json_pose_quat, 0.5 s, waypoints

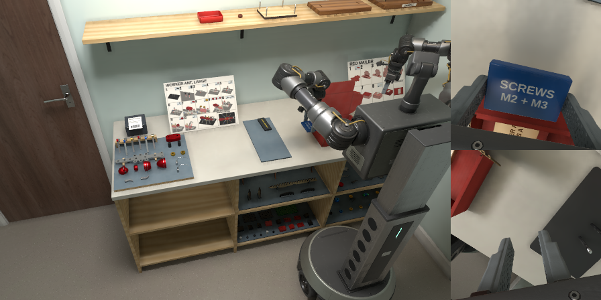R 530 -325 1048, 0 10 -100, 72 -69 -7, 30. L 486 145 927, 0 1 -100, 100 -2 0, 84. Base. Camera -801 983 2037, 72 -20 -66, -27 -96 0
{"right": {"position": [0.530, -0.325, 1.048], "rotation": [0.045, -0.920, -0.388, -0.018], "gripper": 0.030}, "left": {"position": [0.486, 0.145, 0.927], "rotation": [0.001, -0.715, -0.699, -0.003], "gripper": 0.084}, "base": [0.000, 0.000, 0.000]}

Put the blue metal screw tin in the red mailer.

{"left": {"position": [0.487, -0.062, 0.916], "rotation": [-0.001, -0.724, -0.690, -0.003], "gripper": 0.068}}
